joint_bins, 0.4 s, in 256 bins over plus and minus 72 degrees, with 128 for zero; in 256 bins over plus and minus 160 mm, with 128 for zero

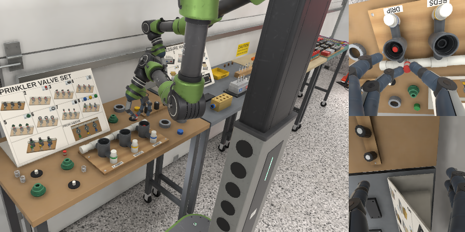R joints 0 49 27 0 -116 0, 643 -224 171, 0 0 -100, 100 0 0, 126, tips 0 -75 146, 12 74 147, -12 74 147. L joints -24 -8 105 -34 -101 -84, 397 135 127, -1 -10 -100, 22 97 -10, 26, tips 0 13 146, 12 -49 147, -12 -11 147. Torso joints 840. Camera -433 893 792, 55 -67 -50, -73 -67 11

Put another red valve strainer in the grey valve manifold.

128 128 127 128 128 128 255 128 128 128 128 128 128 128 128 128 141 121 132 128 135 122 21 128 128 128 128 128 128 128 128 128 128
